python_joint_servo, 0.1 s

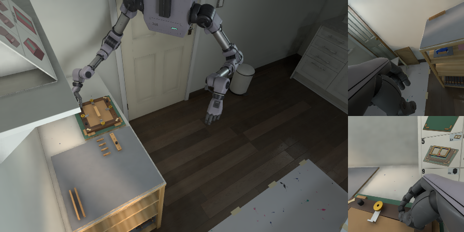R joints -2 30 76 52 -31 38, 494 -444 67, 35 61 -71, 75 -64 -17, 2, tips 14 34 124, 21 58 126, 5 44 66, -12 42 58, -27 39 53. L joints -20 42 122 25 -59 24, 402 401 202, 1 -1 -100, -100 1 -1, 34, tips 15 -23 124, 23 -71 125, 5 -71 125, -11 -40 66, -27 -38 60. Torso joints 709. Base. Camera 1301 397 1142, -66 -15 -73, -31 95 8
right.servo_j([-0.032, 0.524, 1.335, 0.915, -0.549, 0.664])
right.gripper.move(0.002)
right.move_thumb(0.014, 0.034, 0.124)
right.move_index(0.021, 0.058, 0.126)
right.move_middle(0.005, 0.044, 0.066)
right.move_ring(-0.012, 0.042, 0.058)
right.move_little(-0.027, 0.039, 0.053)
left.servo_j([-0.356, 0.736, 2.131, 0.438, -1.036, 0.421])
left.gripper.move(0.034)
left.move_thumb(0.015, -0.023, 0.124)
left.move_index(0.023, -0.071, 0.125)
left.move_middle(0.005, -0.071, 0.125)
left.move_ring(-0.011, -0.040, 0.066)
left.move_little(-0.027, -0.038, 0.060)
torso.move(0.709)
base.move(0.000, 0.000, 0.000)

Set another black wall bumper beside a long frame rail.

right.servo_j([-0.032, 0.524, 1.329, 0.931, -0.538, 0.649])
right.gripper.move(0.000)
right.move_thumb(0.016, 0.040, 0.122)
right.move_index(0.021, 0.052, 0.125)
right.move_ring(-0.012, 0.042, 0.059)
right.move_little(-0.027, 0.039, 0.054)
left.move_middle(0.005, -0.071, 0.124)
left.move_little(-0.027, -0.038, 0.059)
